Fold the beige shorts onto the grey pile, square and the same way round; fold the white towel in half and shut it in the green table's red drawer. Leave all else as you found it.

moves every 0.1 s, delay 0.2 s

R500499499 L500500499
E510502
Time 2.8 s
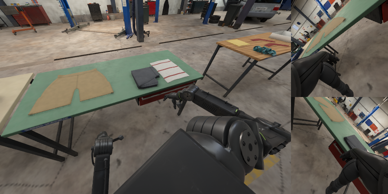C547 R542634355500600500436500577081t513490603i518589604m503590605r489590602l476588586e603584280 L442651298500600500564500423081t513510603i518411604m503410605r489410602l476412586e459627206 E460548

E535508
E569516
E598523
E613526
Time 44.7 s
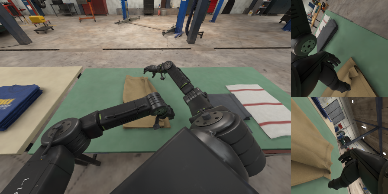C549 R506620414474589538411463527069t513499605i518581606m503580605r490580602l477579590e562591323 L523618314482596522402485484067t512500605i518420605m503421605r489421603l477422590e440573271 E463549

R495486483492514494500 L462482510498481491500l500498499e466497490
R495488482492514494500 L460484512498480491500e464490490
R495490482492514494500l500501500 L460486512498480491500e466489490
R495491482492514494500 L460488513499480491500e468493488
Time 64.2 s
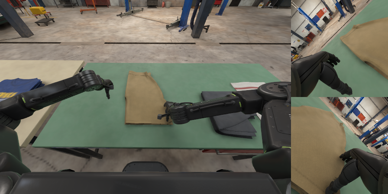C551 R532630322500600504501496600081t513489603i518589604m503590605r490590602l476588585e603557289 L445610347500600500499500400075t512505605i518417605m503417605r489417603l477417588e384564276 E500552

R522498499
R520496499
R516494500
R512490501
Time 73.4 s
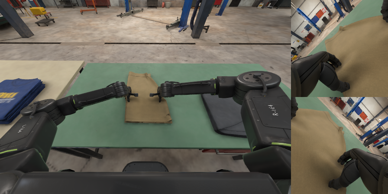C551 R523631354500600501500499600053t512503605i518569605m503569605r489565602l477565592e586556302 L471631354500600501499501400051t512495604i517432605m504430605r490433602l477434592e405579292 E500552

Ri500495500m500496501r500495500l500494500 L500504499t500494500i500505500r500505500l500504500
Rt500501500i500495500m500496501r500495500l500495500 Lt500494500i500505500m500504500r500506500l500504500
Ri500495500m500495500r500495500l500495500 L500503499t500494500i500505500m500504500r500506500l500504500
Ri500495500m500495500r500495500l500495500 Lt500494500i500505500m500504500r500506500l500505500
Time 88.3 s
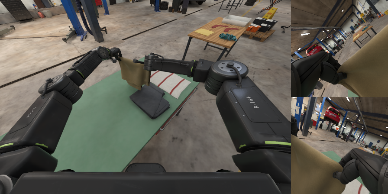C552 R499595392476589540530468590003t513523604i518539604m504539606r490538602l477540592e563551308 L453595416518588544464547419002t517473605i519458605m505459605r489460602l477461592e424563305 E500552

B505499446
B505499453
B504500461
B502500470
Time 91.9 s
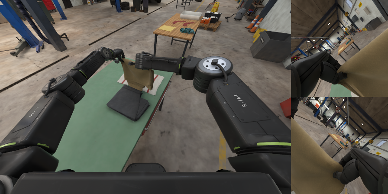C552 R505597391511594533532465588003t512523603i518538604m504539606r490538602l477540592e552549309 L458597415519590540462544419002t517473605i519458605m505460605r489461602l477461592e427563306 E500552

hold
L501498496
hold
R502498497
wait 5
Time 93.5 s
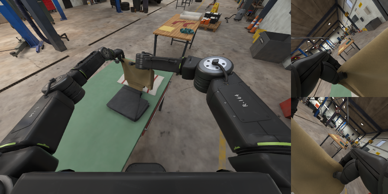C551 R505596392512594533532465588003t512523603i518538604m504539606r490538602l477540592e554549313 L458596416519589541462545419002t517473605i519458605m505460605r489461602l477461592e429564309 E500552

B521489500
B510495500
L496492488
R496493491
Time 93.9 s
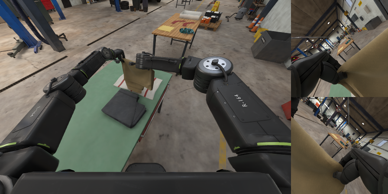C552 R505598390511594531532467589003t512523603i518538604m504539606r490538602l477540592e551548306 L458598414518590539462543418002t517473605i519458605m505460605r489461602l477461592e425563303 E500552

hold
hold
hold
hold
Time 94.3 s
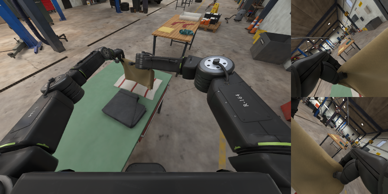C551 R505596391512594533532465588003t512524603i518538604m504539606r490538602l477540592e553549311 L458596415518590540462544419002t517473605i519458605m505460605r489461602l477461592e427563307 E500552

hold
hold
hold
hold
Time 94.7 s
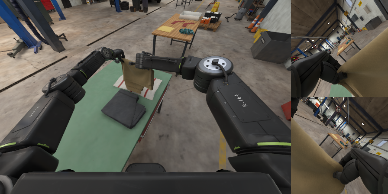C552 R505597391512594532532466588003t512524603i518538604m504539606r490538602l477540592e552549309 L458597415518590539462543418002t517473605i519458605m505460605r489461602l477461592e426563305 E500552

hold
hold
hold
hold
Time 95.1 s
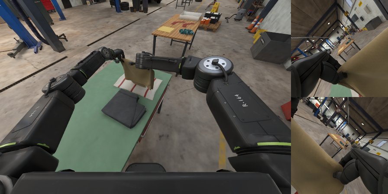C552 R505597391512594532532466588003t512524603i518538604m504539606r490538602l477540592e552549309 L458597415518590540462543418002t517473605i519458605m505460605r489461602l477461592e427563306 E500552

hold
hold
hold
R501502498 L501501496501500500500
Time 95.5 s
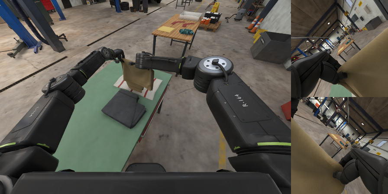C551 R505597391512594532532466588003t512524603i518538604m504539606r490538602l477540592e552549309 L458597415518590540462544418002t517473605i519458605m505460605r489461602l477461592e427563306 E500552

R500505496501500500500 L500504494
R498510494 L499509492503500499500
R497514492502500499500 L497513490504500498500
R496518491502500499500 L496517488505500497500
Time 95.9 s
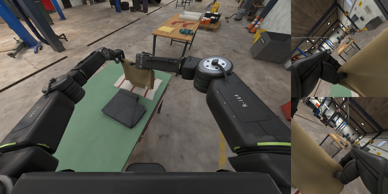C552 R505598391512594532532465588003t512524603i518538604m504539606r490538602l477540592e552550309 L458598415518590540462544419002t518473605i519458605m505460605r489461602l477461592e426564305 E500552

R495521489503500499500 L496519487505500497500
R495522488 L495521485504500498500
R495522486 L495521484504500498500
R495522485 L495521483
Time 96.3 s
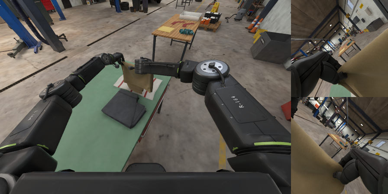C551 R504603389513593535532463587003t512524603i518538604m504539606r490538602l477540592e551553309 L457603412521587545463549421002t518473605i519458605m505460605r489461602l477461592e421570302 E500552

R494522485501499499500 L495521483503500499500
R494521484e494510499 L494520482503500499500
R494521484 L494520482503500498500
R493520483501500500500 L493520481503500498500
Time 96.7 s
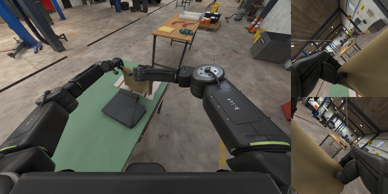C551 R501611385513592536531462587003t512524603i518538604m504539606r489538602l477540592e551557309 L454611409522585547464552423002t518473605i519458605m505460605r489461602l477461592e416575298 E500552

R493521482501500500500 L493520480503500498500
R492520481 L493519480503500499500
R492519481501499500500 L493519479503500499500
R493517481 L493517480
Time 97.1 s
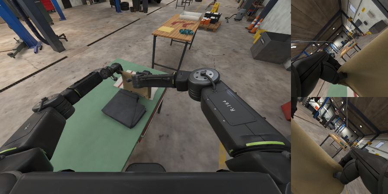C551 R499618380513592537531461587003t512524603i518538604m504539606r489538602l477540592e549561308 L452618404523583550465555424002t518473605i519458605m505460605r489461602l477461592e411580294 E500552

R494515483 L494514481502500499500
R495512486501500500500 L496511484502500499500
R496509488 L497508487
R498505492 L499504490
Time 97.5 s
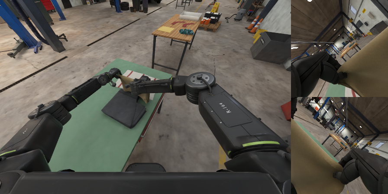C551 R496623375513592538530460587003t512524603i518538604m504539606r490538602l477540592e548564308 L449623399524582552466558426002t518473605i519458606m505460605r489461602l477461592e408584289 E500552

Rt505536482
hold
hold
hold
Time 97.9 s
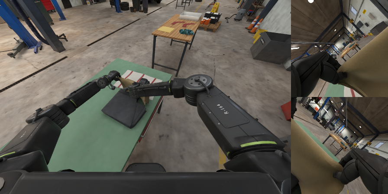C551 R495625373513591538530460586003t512524603i518539604m504539606r489538602l477540592e548565308 L448625397524581553466558426002t518473605i519458606m505460605r489461602l477461592e407585288 E500552

hold
R501500498 L501499496
R500501497500499500500 L501500495501500500500
R499502495 L500501494
R499503493501498500500e499500500 L500502492
R498504491e498499500 L498503491501501500500
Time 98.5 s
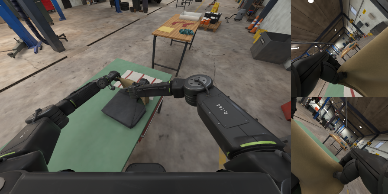C551 R495625373513592538530460586003t512524603i518539604m504539606r489538602l477540592e548565308 L448626396524581553466559426002t518473605i519458606m505460605r489461602l477461592e406585287 E500552

R498505490501498501500e499501500 L498504490
R497506490500498501500 L497504490501501499500
R498505491500498501500 L498504490501500499500
R498504492 L499503491
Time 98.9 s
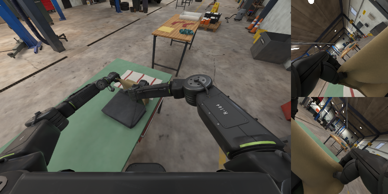C551 R494627370512591539528459587003t512524603i518539604m504539606r489538602l477540592e548565308 L447627394525581554466559427002t518473605i519458606m505460605r489461602l477461592e406588285 E500552

R499503494 L500502493501500500500
hold
hold
hold
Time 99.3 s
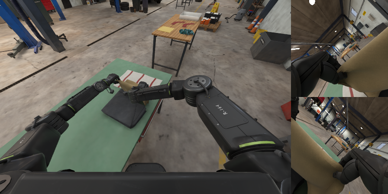C551 R493629369511591539527459587003t512524603i518539604m504539606r489538602l477540592e548566307 L446629392526580554466560428002t518473605i519458606m505459605r489461602l477461592e405591283 E500552

hold
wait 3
L502497497
hold
hold
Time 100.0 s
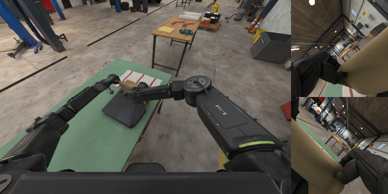C551 R493629368511591539527459587003t512524603i518539604m504539606r489538602l477540592e548566307 L446629392526580554466560428002t518473605i519458606m505459605r489461602l477461592e405591283 E500552

L502497497
hold
hold
hold
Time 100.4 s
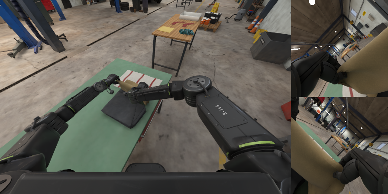C551 R493629368511591539527459587003t512524603i518539604m504539606r489538602l477540592e548566307 L446629392526580554466560428002t518473605i519458606m505459605r489461602l477461592e404590283 E500552

hold
B493503500
B481510500
B467517500
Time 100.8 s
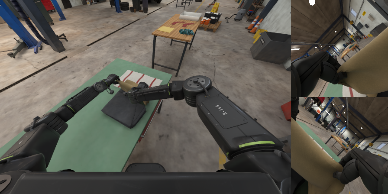C552 R493629368511591539527460587003t512524603i518539604m504539606r489538602l477540592e547566306 L446629391526580554466560428002t518473604i519458606m505459605r489461602l477461592e404590282 E500552

L499494492 B459521500
B458521501
B467517501
B481509500
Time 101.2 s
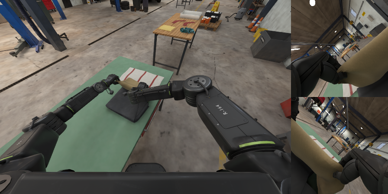C551 R493628368511591540527459587003t512524603i518539604m504539606r489538602l477540592e548566308 L446628392526580555466561428002t518473604i519458606m505459605r489461602l477461592e404590283 E500552

hold
hold
hold
hold
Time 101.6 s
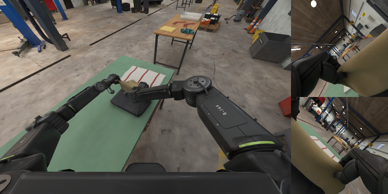C551 R494629369511591539527460587003t512524603i518539604m504539606r489538602l477540592e548566307 L447629392526580554466560428002t518473604i519458606m505459605r489461602l477461592e405590283 E500552

hold
hold
hold
hold
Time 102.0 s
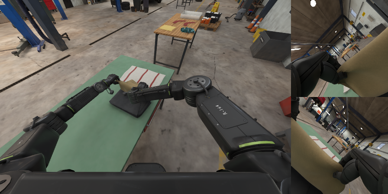C551 R493629368511591539527459587003t512524603i518539604m504539606r489538602l477540592e548566308 L446629392526580555466560428002t518473604i519458606m505459605r489461602l477461592e404590283 E500552

hold
R501499498
hold
hold
